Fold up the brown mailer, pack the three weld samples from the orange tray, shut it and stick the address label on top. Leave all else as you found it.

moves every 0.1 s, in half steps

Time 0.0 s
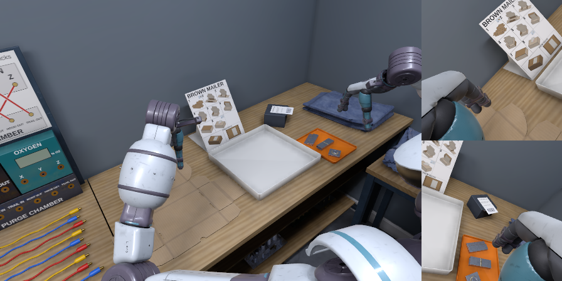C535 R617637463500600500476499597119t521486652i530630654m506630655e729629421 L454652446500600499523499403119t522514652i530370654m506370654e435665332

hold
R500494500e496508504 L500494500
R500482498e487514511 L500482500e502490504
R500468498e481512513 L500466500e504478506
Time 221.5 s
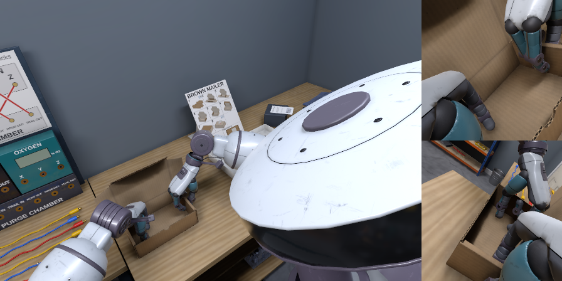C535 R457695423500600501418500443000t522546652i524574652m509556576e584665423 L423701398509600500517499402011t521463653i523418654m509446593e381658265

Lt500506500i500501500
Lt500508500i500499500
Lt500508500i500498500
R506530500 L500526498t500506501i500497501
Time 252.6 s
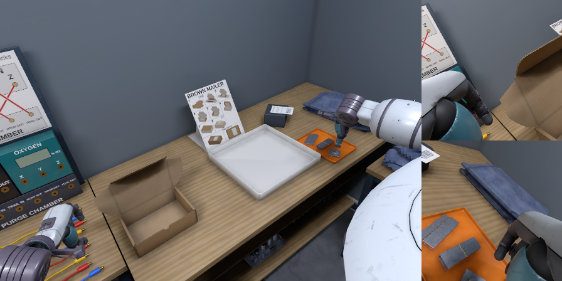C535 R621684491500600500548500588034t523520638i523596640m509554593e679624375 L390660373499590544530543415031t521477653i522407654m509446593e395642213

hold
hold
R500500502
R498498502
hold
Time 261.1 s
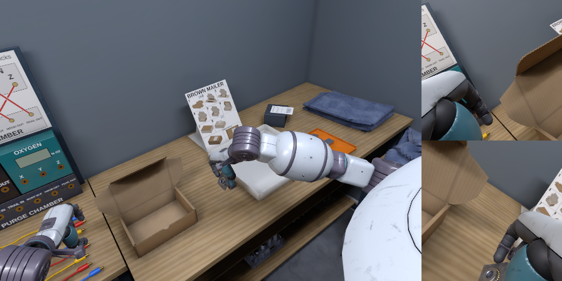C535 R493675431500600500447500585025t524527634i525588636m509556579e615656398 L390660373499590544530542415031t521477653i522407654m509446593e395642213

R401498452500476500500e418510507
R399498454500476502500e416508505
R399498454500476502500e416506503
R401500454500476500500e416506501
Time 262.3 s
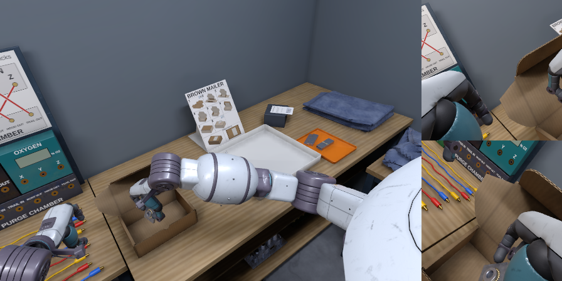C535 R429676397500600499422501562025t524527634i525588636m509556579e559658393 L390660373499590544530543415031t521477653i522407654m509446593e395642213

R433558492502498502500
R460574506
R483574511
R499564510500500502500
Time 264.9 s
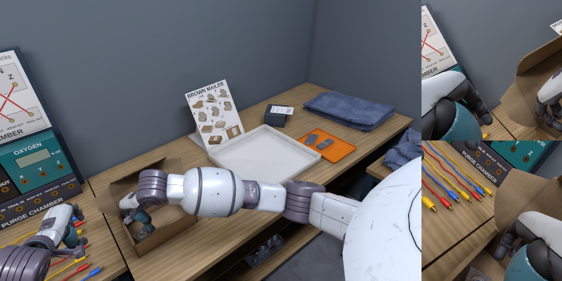C535 R421685396500600500421500562031t523522635i524594637m509553589e553661389 L389660373499590544530543415031t521477653i522407654m509446593e395642213

R565436512500502498500t500501500e546478529
R586472539500504498500e574494528
R599496552m500500501e592504525
R603496556498504500500e597502522
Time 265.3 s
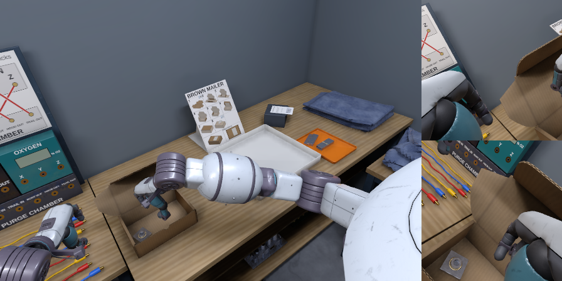C535 R437676402500600501422500563031t524523635i524594637m509554592e567659395 L390660373499590545530543415031t521477653i522407654m509446593e395642213

R603494556498504498500e597498518
R601496556e597496514
R596498559500490498500e601490514
R594504563500478500500e607486512
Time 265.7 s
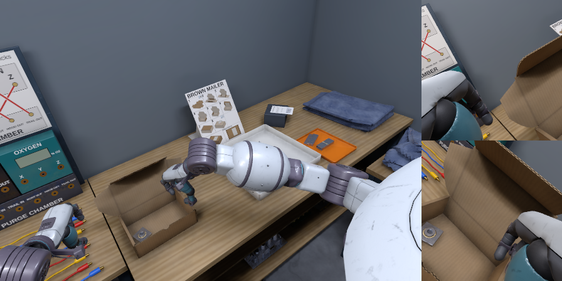C535 R458675414500600501422500562031t524523635i524594637m509554593e588658399 L390660372499590545530543415031t521477653i522407654m509446593e395642213

R594506569498470500500e607482506
R592504571498468500500e600478502
R592504569498466500500
R592508569498468500500
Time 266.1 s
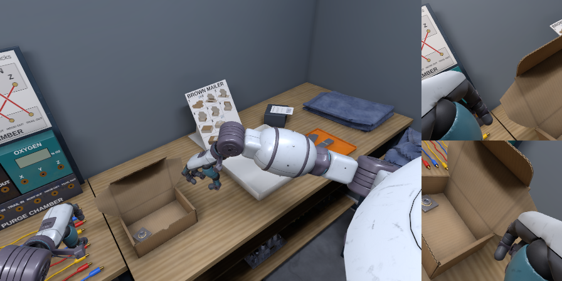C535 R477676429500600501410500543031t524523635i524594637m509554593e609654400 L390660373499590544530543415031t521477653i522407654m509446593e395642213

R592506569
R594506567
R594508563498504498500
R594508563500506498500e569478488
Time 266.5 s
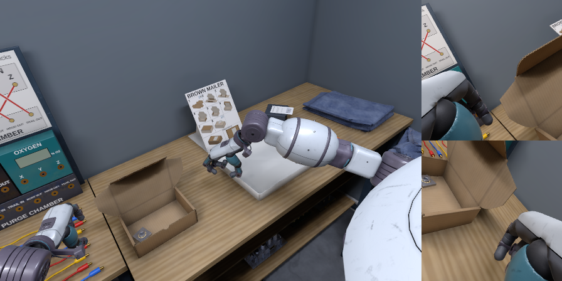C535 R494677441500600501407500536031t524523635i524594637m509554593e625651398 L390660373499590545530543415031t521477653i522407654m509446593e395642213

R594506565500506500500
R594506565500506500500
R594508565500506500500
R594508563500506500500
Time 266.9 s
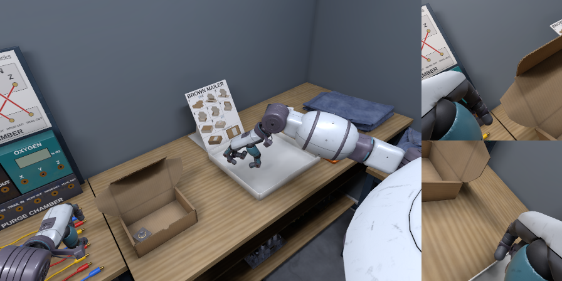C535 R513678455500600500408500540031t524523635i524594637m509554593e639646395 L390660373499590545530543415031t521477653i522407654m509446593e395642213

R594506565500506500500
R594506563500506498500e543476488
R594506565500506498500e539476488
R594508565500506500500e535480488
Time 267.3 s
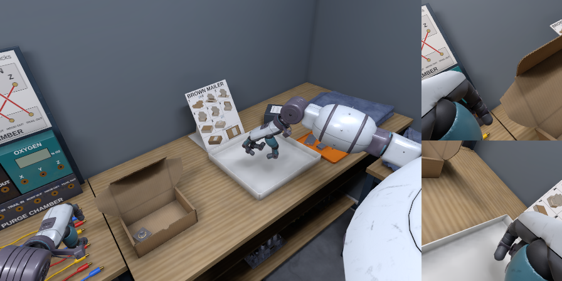C535 R535680470500600500410500544031t524523635i524594637m509554593e648642392 L390660373499590545530543415031t521477653i522407654m509446593e395642213

R594508563500506500500
R594508563500506500500
R594506565500506500500
R594506563500506498500
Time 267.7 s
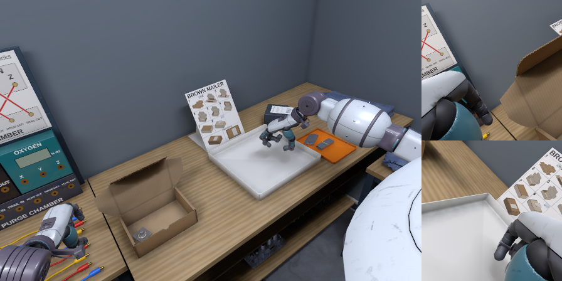C535 R553681482500600500412500547031t524523635i524594637m509554593e653640390 L390660373499590545530543415031t521477653i522407654m509446593e395642213

R594506563502506498500
R594506563502506498500
R594508563500506500500e500488504
R592506565500506500500
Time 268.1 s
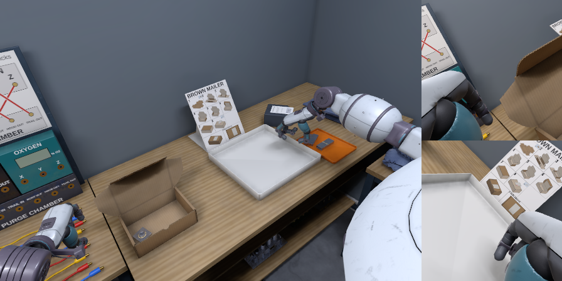C535 R572683496500600500414500551031t524523635i524594637m509554593e654638390 L390660373499590544530543415031t521477653i522407654m509446593e395642213

R594506565502506498500
R592508563502506498500
R592506563500506498500
R588508559500506498500
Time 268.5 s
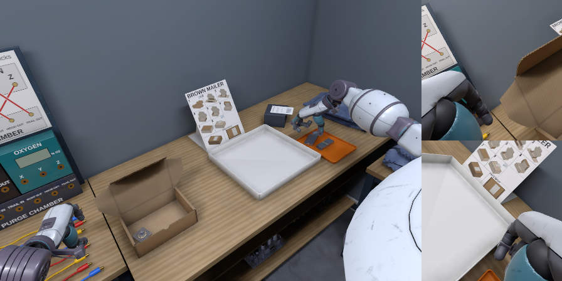C535 R592684510500600500416500555031t524523635i524594637m509554593e649637393 L390660373499590544530543415031t521477653i522407654m509446593e395642213

R571506548
R548504535502504498500
R523500519
R506500506
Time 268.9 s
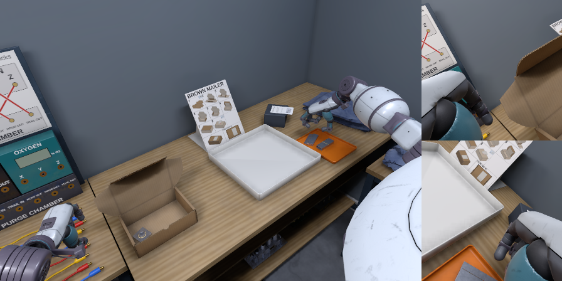C535 R605685520500600500418500557031t524523635i524594637m509554593e643635397 L390660373499590544530543415031t521477653i522407654m509446593e395642213

hold
hold
R498514502500498500500t500503498i500497498
R498530504t501505498i501495498
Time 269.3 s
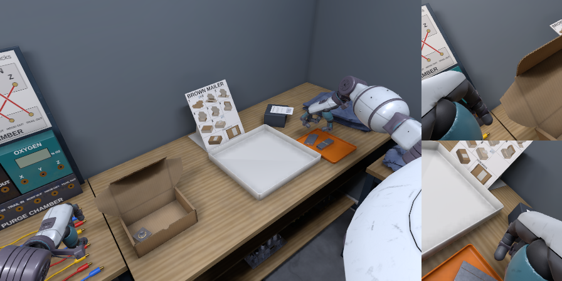C535 R606686520500600500418500557030t524523635i524593637m509554593e642635397 L390660373499590545530543415031t521477653i522407654m509446593e395642213

R498548506500498500500
R498556506500496500500i500497499
R498554504t500501500i500498500
R500546502i500499500
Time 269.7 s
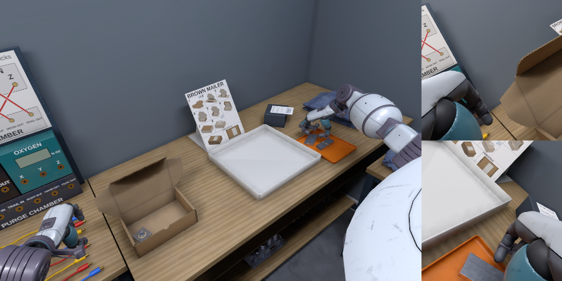C535 R605696521500600500416500555023t524528633i525588635m509554593e637638399 L390660373499590544530543415031t521477653i522407654m509446593e395642213

R500536500t500503499i500496499m500500498
R500528500t500500499i500499500m499500500
R500518500t500499500i500501500
R500516500t500499501m500500501
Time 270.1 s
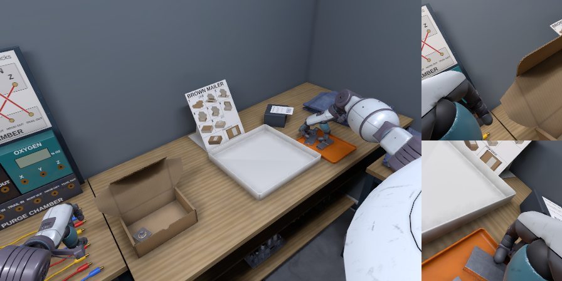C535 R605701521500600500416500555021t524529632i525587635m508554592e635640399 L390660372499590545530543415031t521477653i522407654m509446593e395642213

hold
R502516500
hold
Rt501499502i500500501
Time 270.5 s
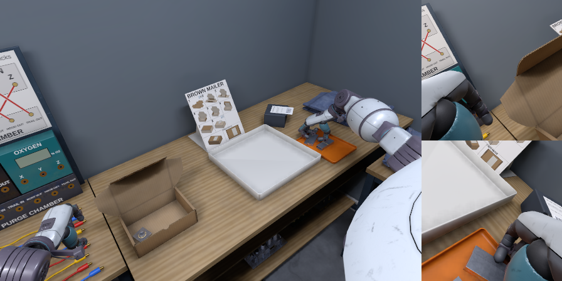C535 R605701521501600500416501555021t524529633i525588635m509554592e634640399 L390660372499590545530543415031t521477653i522407654m509446593e395642213

Rt501501501i500499501
Rt500504501i500496501
Ri500495500
Rt501504500i501495500
Rt501503500i501495500
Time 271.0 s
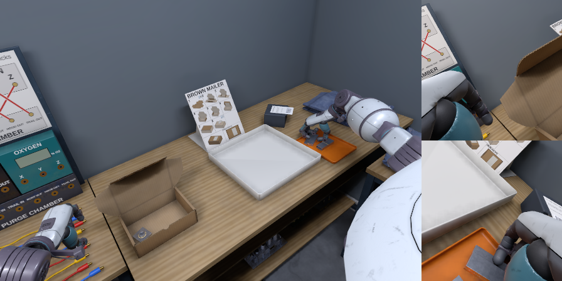C535 R605701521501600500417501555015t523533633i526582635m509554592e634640399 L390660372499590545530543415031t521477653i522407654m509446593e395642213

R500516502i501496500
Rt501502500i500499500
Rt501503500i500502501
Rt500504500i499502501
